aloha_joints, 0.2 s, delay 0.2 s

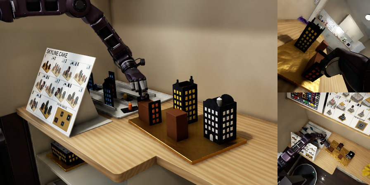R joints 10 94 -102 61 -63 59 -37, -84 -640 100, -26 1 -96, -96 9 26, 0, tips 13 31 104, 20 43 106, 6 45 105, -8 35 50, -18 34 45. Torso joints 771. Base. Camera -1081 -89 486, 84 -45 -31, -49 -87 -8
[0.170, 1.637, -1.775, 1.073, -1.105, 1.034, -0.650, 0.00, 0.013, 0.031, 0.104, 0.020, 0.043, 0.106, 0.006, 0.045, 0.105, -0.008, 0.035, 0.050, -0.018, 0.034, 0.045, 0.771, 0.000, 0.000, 0.000]

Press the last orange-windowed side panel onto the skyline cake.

[0.162, 1.634, -1.787, 1.065, -1.087, 1.022, -0.665, 0.00, 0.015, 0.038, 0.102, 0.019, 0.039, 0.104, 0.005, 0.041, 0.104, -0.008, 0.035, 0.049, -0.017, 0.034, 0.045, 0.771, 0.000, 0.000, 0.000]
